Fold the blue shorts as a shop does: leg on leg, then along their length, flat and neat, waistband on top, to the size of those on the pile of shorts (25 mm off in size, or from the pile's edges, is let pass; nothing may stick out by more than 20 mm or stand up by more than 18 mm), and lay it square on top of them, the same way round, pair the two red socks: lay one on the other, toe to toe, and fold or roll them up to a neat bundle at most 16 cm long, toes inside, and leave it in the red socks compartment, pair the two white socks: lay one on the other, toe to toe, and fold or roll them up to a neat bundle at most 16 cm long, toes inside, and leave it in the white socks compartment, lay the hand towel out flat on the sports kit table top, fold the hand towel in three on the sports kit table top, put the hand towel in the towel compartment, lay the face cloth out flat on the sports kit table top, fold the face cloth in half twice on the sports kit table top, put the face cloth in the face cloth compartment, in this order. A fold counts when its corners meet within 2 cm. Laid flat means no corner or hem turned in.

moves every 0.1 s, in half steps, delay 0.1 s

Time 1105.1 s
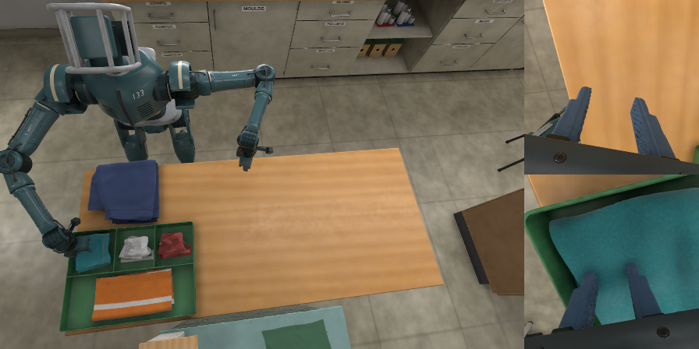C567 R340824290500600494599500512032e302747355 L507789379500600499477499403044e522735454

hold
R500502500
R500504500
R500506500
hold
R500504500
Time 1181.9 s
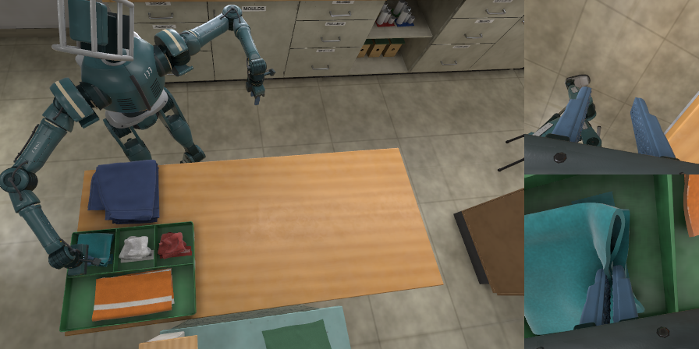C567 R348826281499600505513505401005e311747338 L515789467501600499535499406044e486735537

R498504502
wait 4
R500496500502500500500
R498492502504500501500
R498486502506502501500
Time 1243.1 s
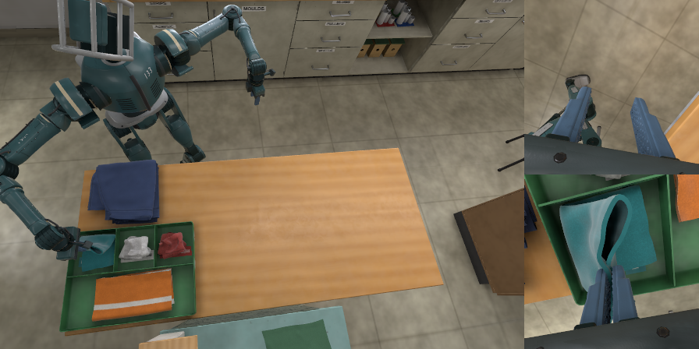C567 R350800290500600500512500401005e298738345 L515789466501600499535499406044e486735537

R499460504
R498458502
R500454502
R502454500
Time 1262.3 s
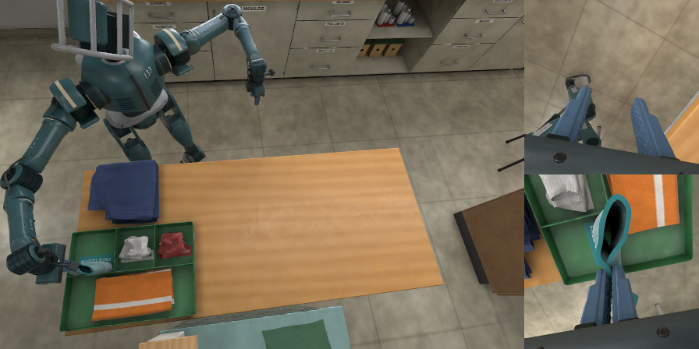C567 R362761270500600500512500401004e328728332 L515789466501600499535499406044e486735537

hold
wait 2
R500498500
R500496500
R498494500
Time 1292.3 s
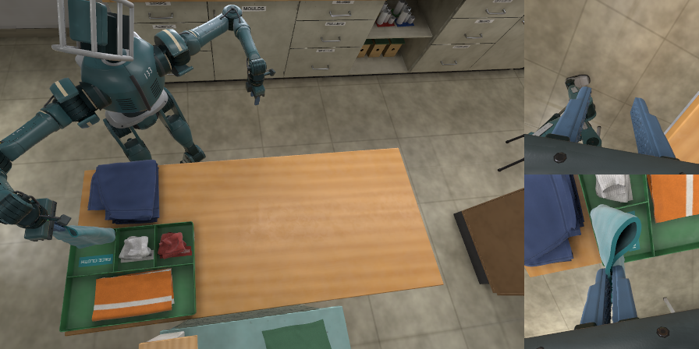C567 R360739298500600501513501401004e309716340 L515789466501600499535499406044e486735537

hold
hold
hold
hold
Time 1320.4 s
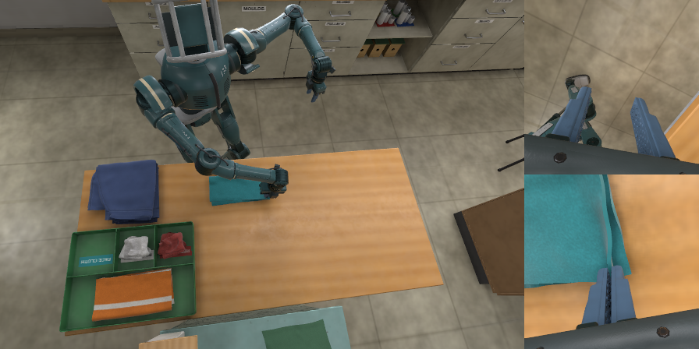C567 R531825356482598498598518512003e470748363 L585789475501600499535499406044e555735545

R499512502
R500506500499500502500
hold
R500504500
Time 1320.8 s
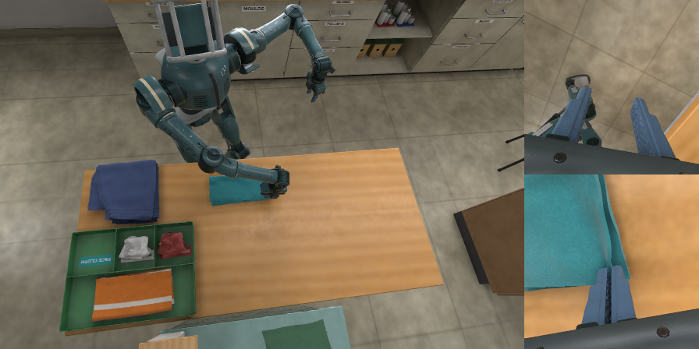C567 R531827356479598497597521511003e472750366 L585789475501600499535499406044e555735545

hold
R500504500502500501533
hold
hold
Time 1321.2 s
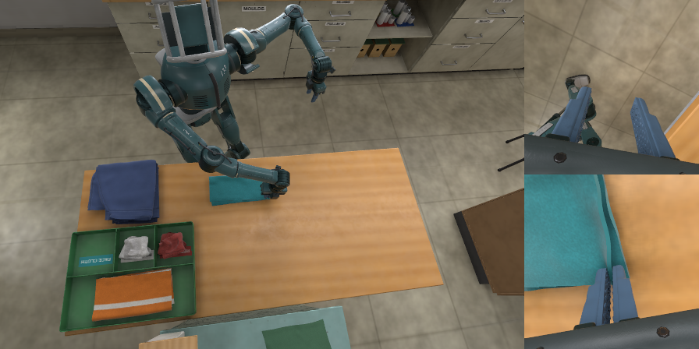C567 R531827356479598498597521512010e472750367 L585789475501600499535499406044e555735545

hold
hold
hold
hold
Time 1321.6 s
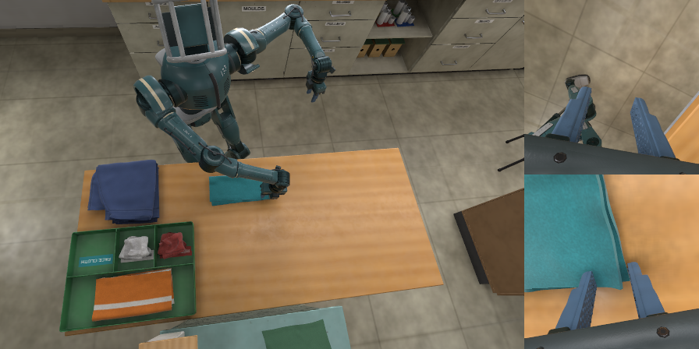C567 R531828356479598498597521512036e472751367 L585789475501600499535499406044e555735545

hold
R500486500499500496500
R502474501500498492500
R500466500501494488500
R494466500502488486500
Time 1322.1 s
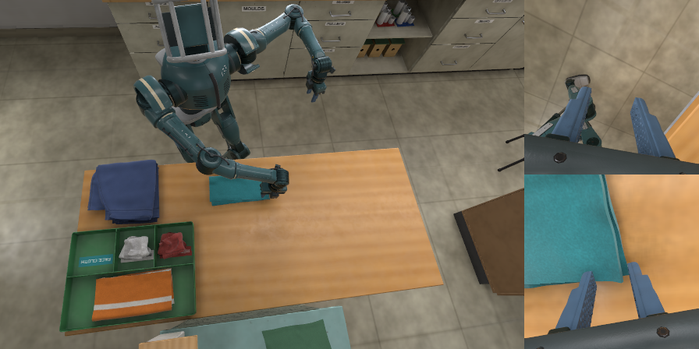C567 R532824356483598498598517513036e470748364 L585789475501600499535499406044e555735545

R484466497502480486500
R472470496503474488500
R462474493505472491500
R457478491505472491500
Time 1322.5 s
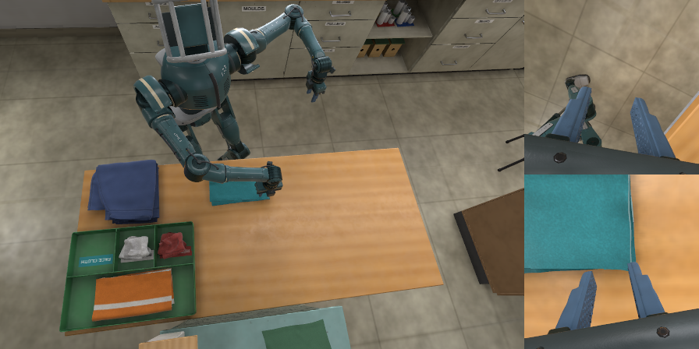C567 R528817355493600497596508528036e461743354 L585789475501600499535499406044e555735545

R456486493505472491500
R456492495505470491500
R457498496504470495500
R460500494503470497500
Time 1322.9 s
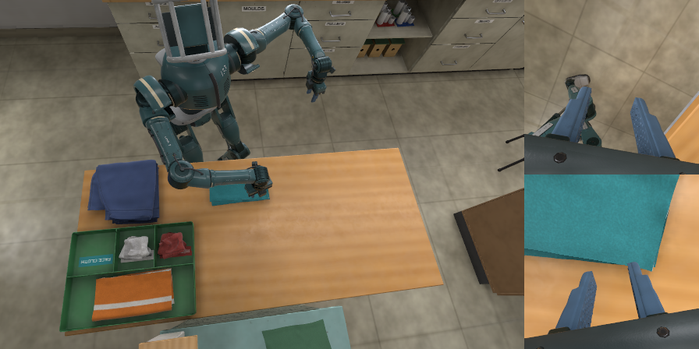C567 R520815354499600499589501545036e448740346 L585789475501600499535499406044e555735545

R462502493502470499500
R462502493502470499500
R462500493502470501500
R462498493502470501500
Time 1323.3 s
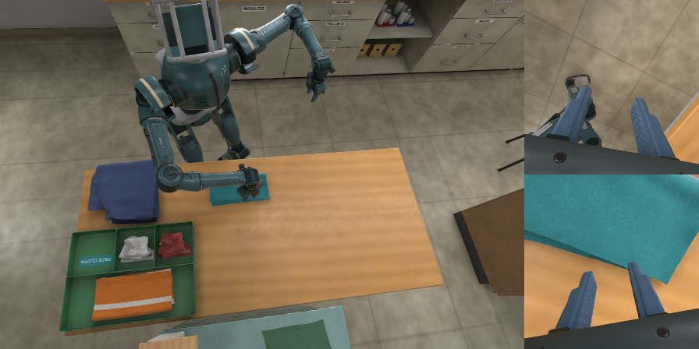C567 R510815353501600501575498566036e439739342 L585789475501600499535499406044e555735545

R462498495502470499500
R460500494502468499500
R462500495502468499500
R463498498502470499500
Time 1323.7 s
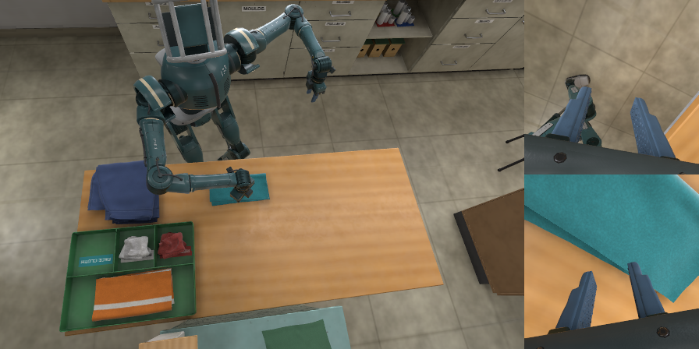C567 R502814352502600503558497582036e431739340 L585789475501600499535499406044e555735545

R464498496502470501500
R462502493502470501500
R462502495502470499500
R461502497502468499500
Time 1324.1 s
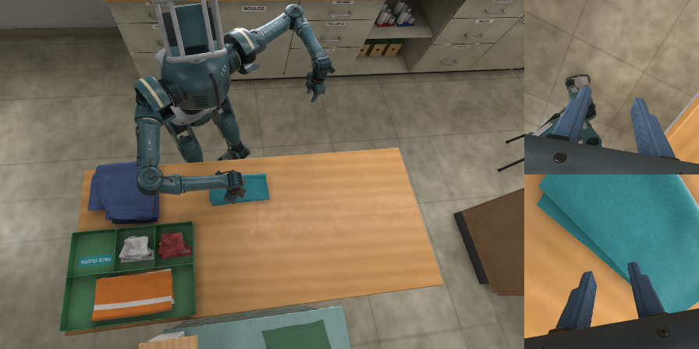C567 R496814351501600504541496591036e423738338 L585789475501600499535499406044e555735545

R461502499501468498500e463492498
R461502499501470498500e465490498
R457500496502474501500
R454500495502476501500
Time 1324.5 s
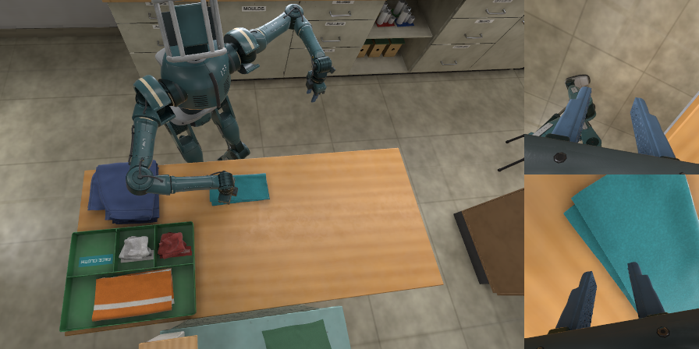C567 R487815350502600506516494598036e415737338 L585789475501600499535499406044e555735545

R452504494502476501500
R450512494502476501500
R454518495502478501500
R459520496502480501500
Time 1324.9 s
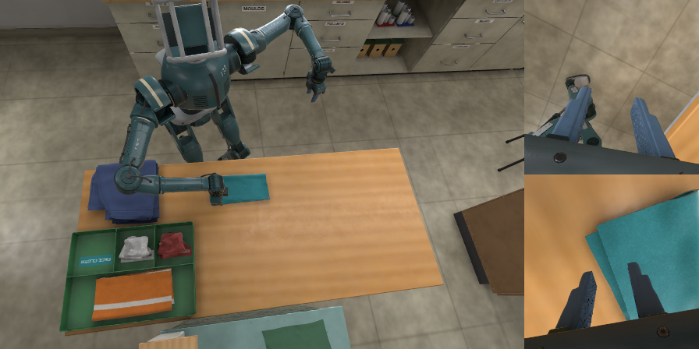C567 R476816349500600507499493600036e406737338 L585789475501600499535499406044e555736545

R470522497502484501500
R484522499502488501500
R492524500
R496524499
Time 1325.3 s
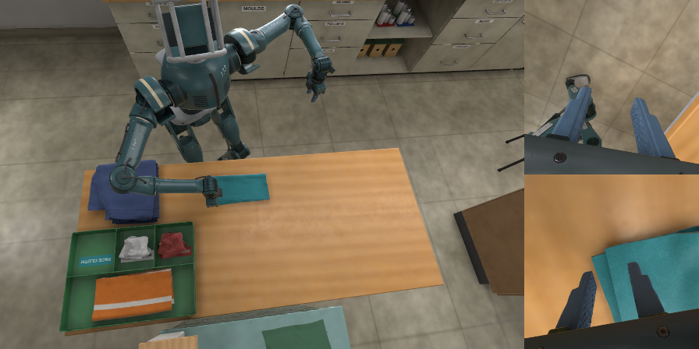C567 R471821349499600509488491599036e401739339 L585789475501600499535499406044e555736545

R498516499
hold
hold
hold
R499502502500500500486
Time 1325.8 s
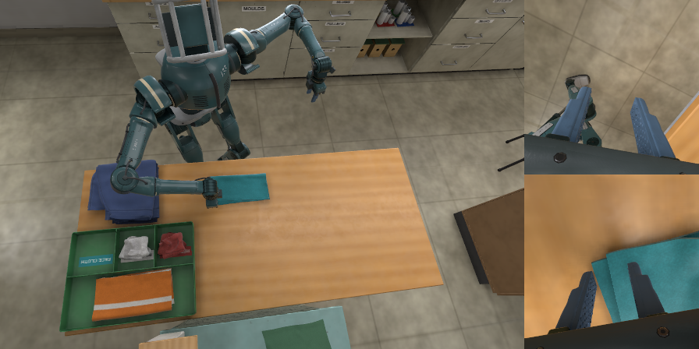C567 R471824349499600509488491599036e401740339 L585789475501600499535499406044e555736545

R499506504
R498508506
R498510506498500499500
R498510506
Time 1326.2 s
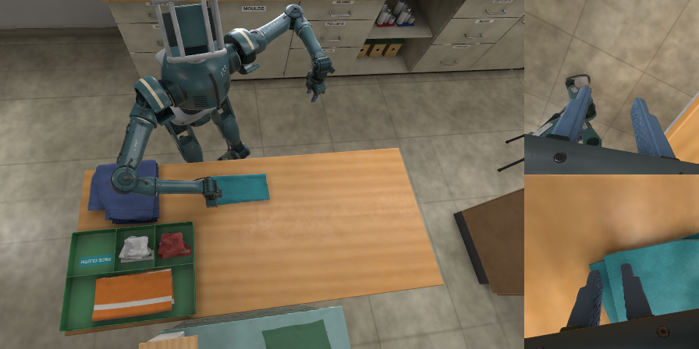C567 R470825350499600508488492599022e401740339 L585789475501600499535499406044e555736545

R497510503
R498510501
R500512500
R502510501
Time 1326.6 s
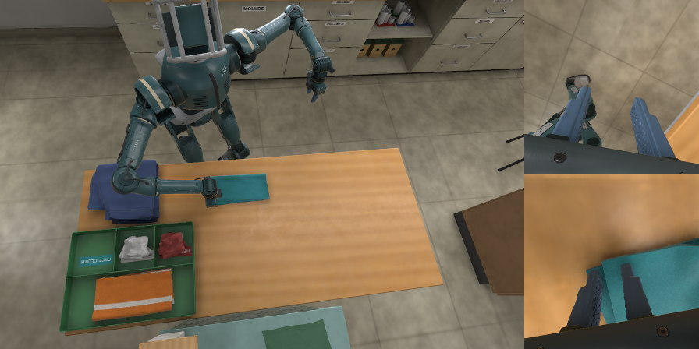C567 R470827351499600508488492599022e401741339 L585789475501600499535499406044e555736545

R500506500
hold
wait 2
R500502500
hold
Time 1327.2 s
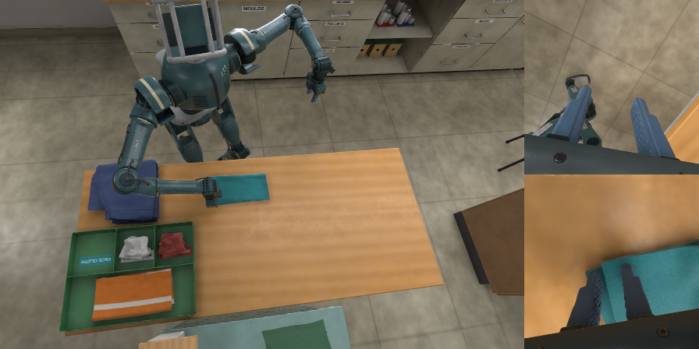C567 R470828351499600508488492599022e402742339 L585789475501600499535499406044e555736545

R500504500
R500506500
R500506500
R500504500
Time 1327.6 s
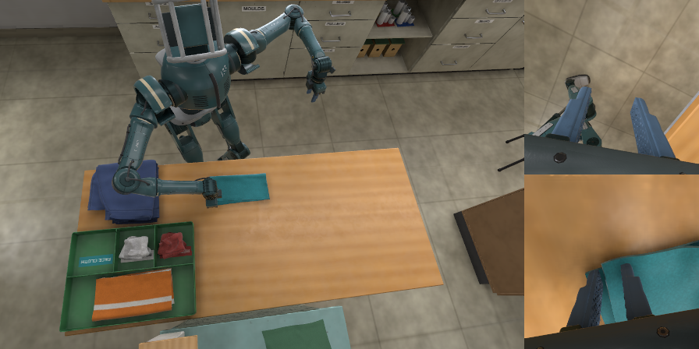C567 R470829351499600508488492599022e402742339 L585789475501600499535499406044e555736545

R500504500
hold
hold
R502502501500500500490
R501502502500500500490
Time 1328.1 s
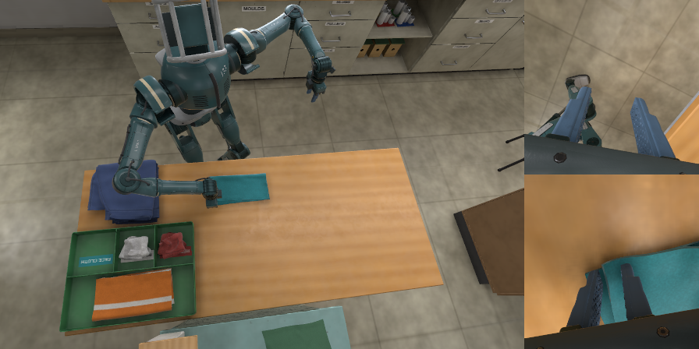C567 R470829351500600508488492599020e402743339 L585789475501600499535499406044e555736545

R501502502498500499492
R500502500498500499494
R500500500
hold
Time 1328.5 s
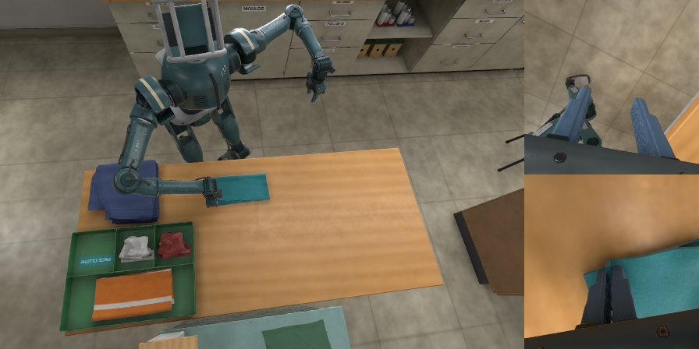C567 R470829351500600507488493599004e402743339 L585789475501600499535499406044e555736545

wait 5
R498498499
R498492499502500501500
R498488499506500500500
R501484498506498500500
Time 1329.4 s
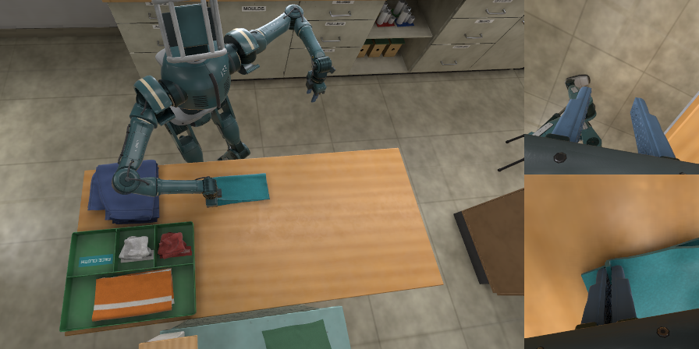C567 R470828351500600508488492599003e401742339 L585789475501600499535499406044e555736545

R501484498506498502500
R502486499506500502500
R501488498508500500500
R501486498508500500500
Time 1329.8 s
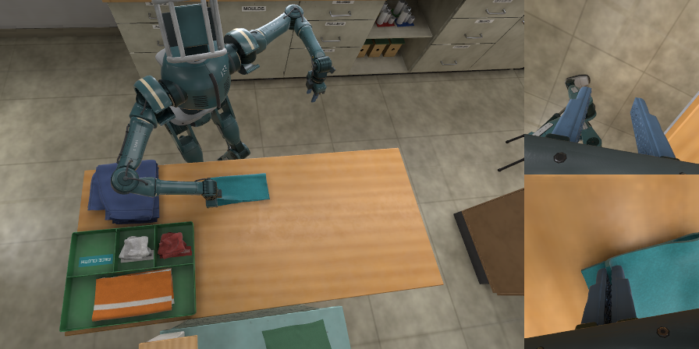C567 R470825351499599513487487598003e401741339 L585789475501600499535499406044e555736545

R501486496508500502500
R502486492508500502500
R502490494506500500500
R501494496504500501500
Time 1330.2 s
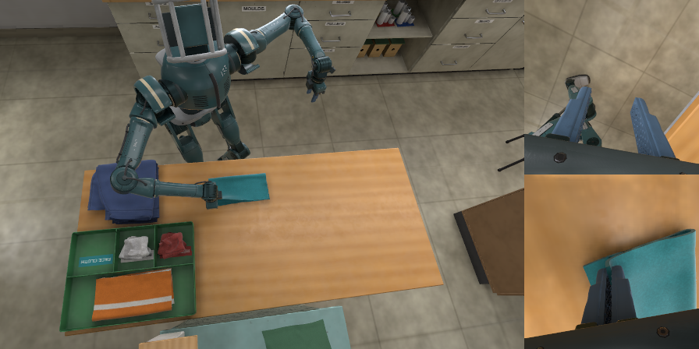C567 R470822350498598519487481597003e401741339 L585789475501600499535499406044e555736545

R501498498502500501500
hold
hold
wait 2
R501502496502500501500
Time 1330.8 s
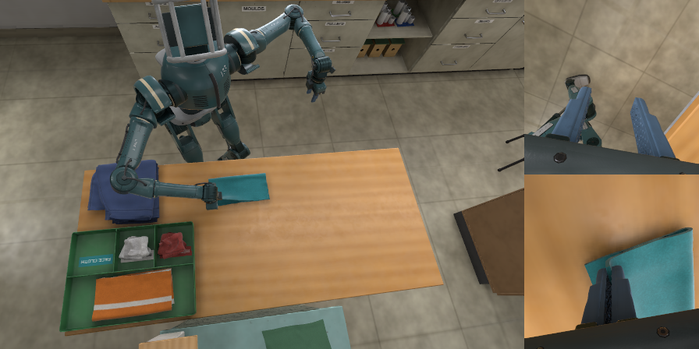C567 R470822349498598520487480597003e401741339 L585789475501600499535499406044e555736545

R502504494504500501500
R504506493506502502500
R504508493506502502500
R504510495504500501500
